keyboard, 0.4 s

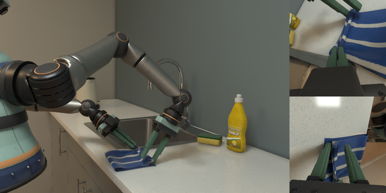R 20 323 863, -48 85 -20, -79 -52 -33, 32. L -40 317 972, 79 56 -26, -55 45 -70, 3. Camera 1260, 0 13 99, 100 -2 0

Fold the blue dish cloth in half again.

R> r9 L> z2
